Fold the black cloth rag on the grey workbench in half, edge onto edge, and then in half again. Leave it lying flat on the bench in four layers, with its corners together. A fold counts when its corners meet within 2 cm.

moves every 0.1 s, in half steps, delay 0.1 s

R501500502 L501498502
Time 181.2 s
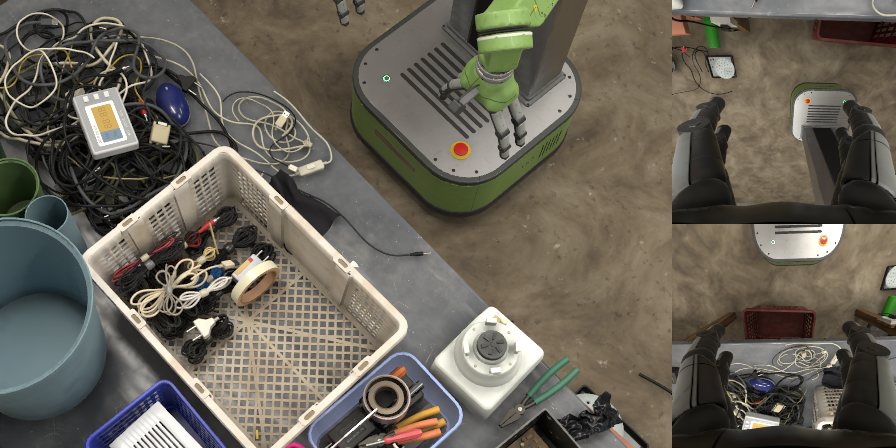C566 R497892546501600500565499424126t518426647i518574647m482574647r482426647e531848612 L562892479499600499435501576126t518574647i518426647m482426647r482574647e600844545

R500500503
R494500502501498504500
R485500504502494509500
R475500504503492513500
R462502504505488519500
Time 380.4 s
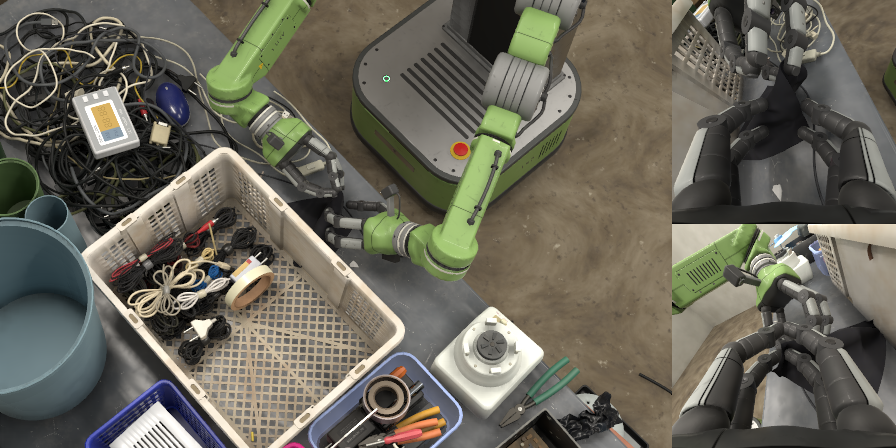C566 R500924463572527436431544442000t518495647i518505648m482507649r482493649e496879562 L504936453431554549573547550035t518526647i518474646m482474647r482525646e577887492

L503500498480498498500
L505500496480500498500r500502501
L506502498480500498500r500503501
L504500499480498498500
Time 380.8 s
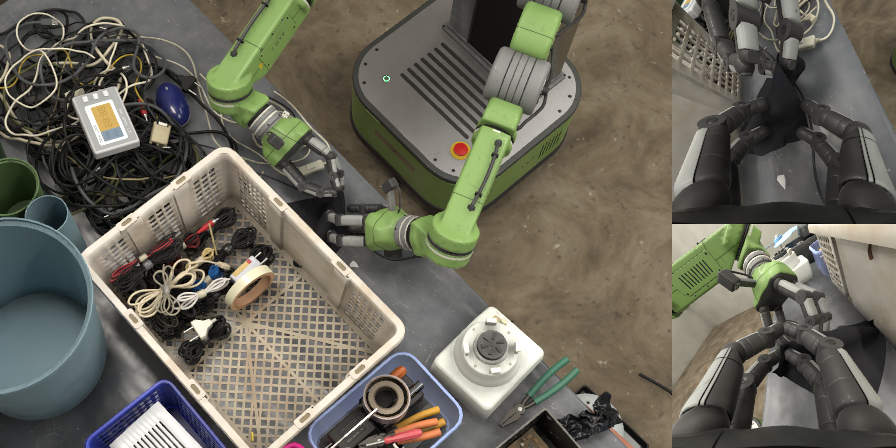C566 R500924463572527436431544442000t518495647i518505648m482507649r482493649e496879562 L505936451432561540573552544036t518526647i518474646m482474647r482524646e578890496

L504502499482498496500r500504501
L503502498483498498500
R500498503 L505502496482500499500r500505501
L505502496480500498500r500506501
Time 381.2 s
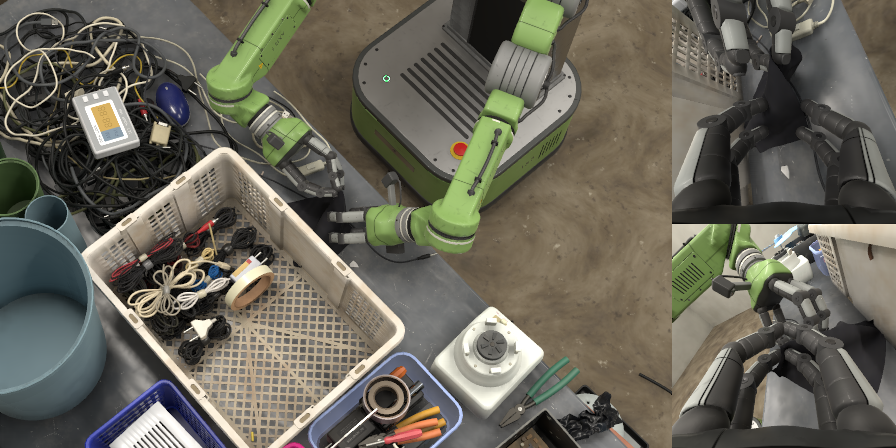C566 R500924463572527436431544442000t518495647i518505648m482507649r482493649e496879562 L506937451432567531573556538036t518526647i518474646m482474647r482523646e580892501

L505502496480498498500
L504502499480498498500r500507502
L502502503480498498500
L501502507482498496500r500508502
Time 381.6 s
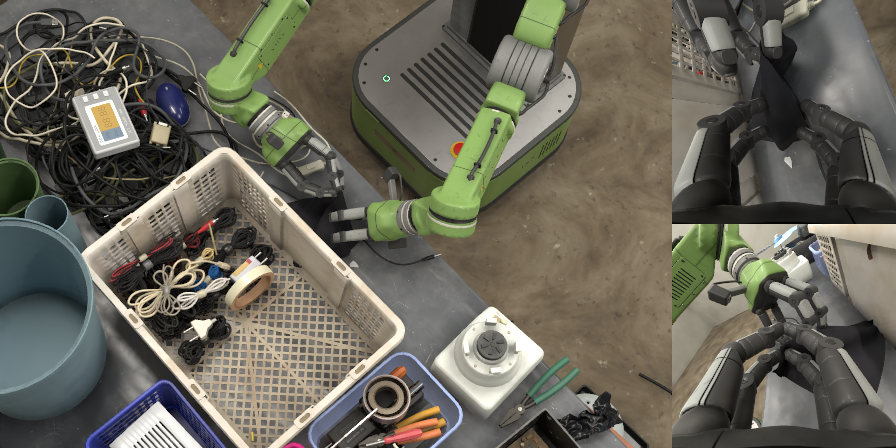C566 R500924463572527436431544442000t518495647i518505648m482507649r482493649e496879562 L506937449433572521574560530036t518526647i518474646m482474647r482524646e581895505

L499502508482498496500
L501504507483500498500
Lr500507501
hold
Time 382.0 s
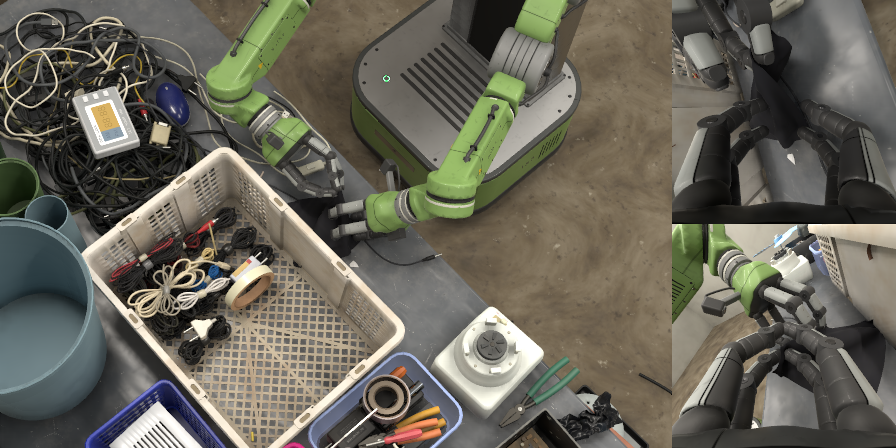C566 R500924463572527436431544442000t518495647i518505648m482507649r482493649e496879562 L506937450435575511575562524036t518526647i518474646m482474647r482525647e583897511

L500502503500500500500r500507501
hold
hold
Lr500507501
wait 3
R501496502 Lr500508501
R501494502
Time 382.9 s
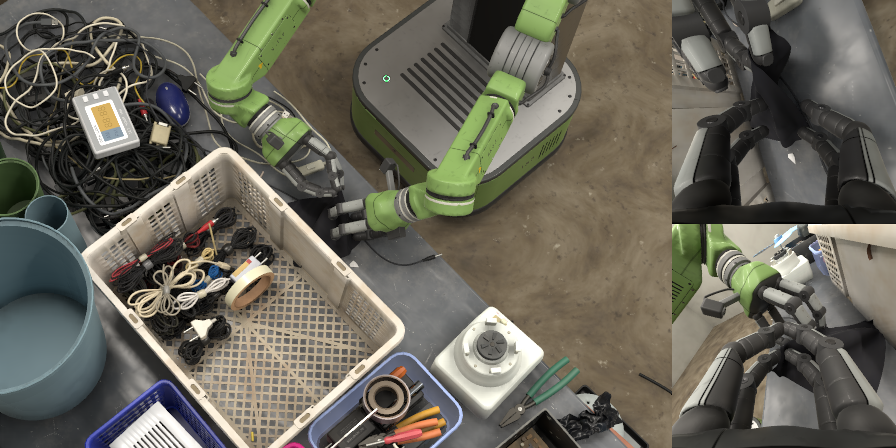C566 R500924463572527436431544442000t518495647i518505648m482507649r482493649e496879562 L506937450435575511575562523036t518526647i518474646m482474647r482526647e583898512

R500492500
R499490498
R498488497
R499488496
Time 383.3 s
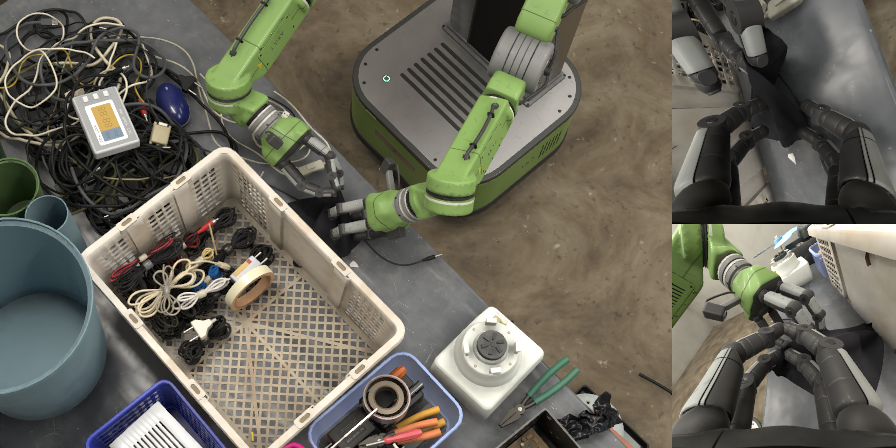C566 R500923462572527436431544442000t518495647i518505648m482507649r482493649e496878561 L506937450435575511575562523036t518526647i518474646m482474647r482526647e583898512

R500488497e499502498
R499488498e500510500 Le499502498
R499488498e500506500
R499488498e498502497 Le499498498
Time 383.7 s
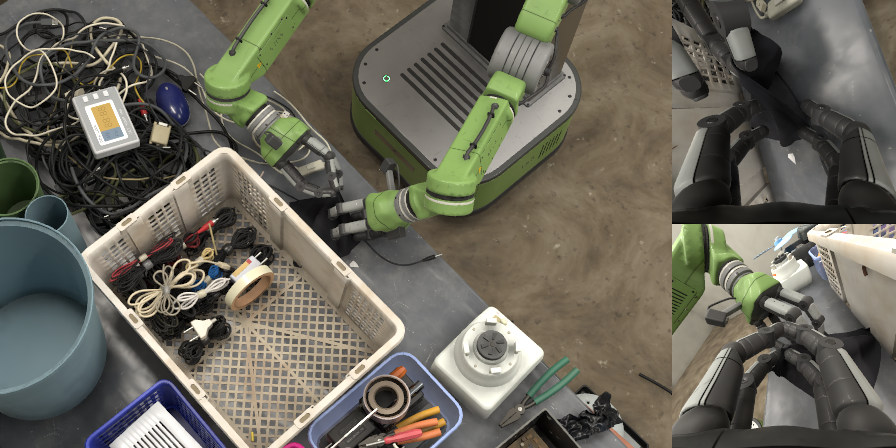C566 R499921461572527436431544442000t518495647i518505648m482507649r482493649e496879561 L506937450435575511575562523036t518526647i518474646m482474647r482526646e583898512

R500490500
hold
hold
R501498502
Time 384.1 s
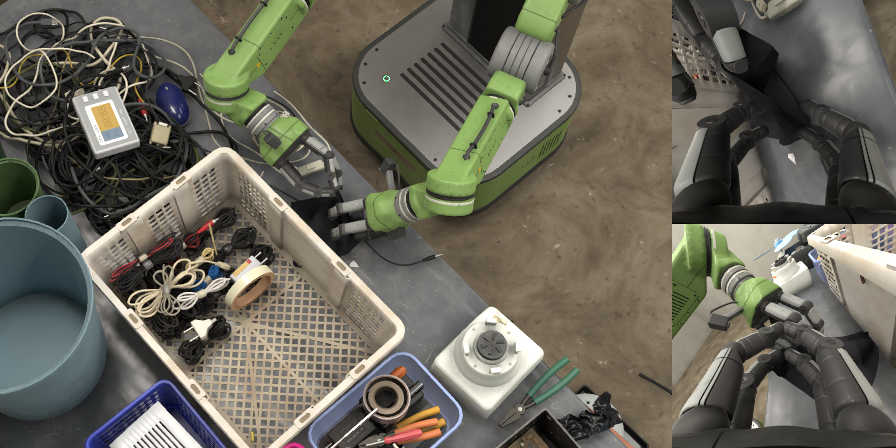C566 R499919461572527436431544442000t518495647i518505648m482507649r482493649e496879561 L506937450435575511575562523036t518526647i518474646m482474647r482526646e583898512

hold
hold
hold
hold
R500498503
hold
Lr500507502
hold
hold
hold
hold
hold
hold
hold
hold
hold
Lr500508501
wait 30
Lr500508501
hold
R502498503500500497500 L501502502501496502500
R504496502502502496500 L501502502502486503500
R504496502502504493500 L502502499504480505500r500507501
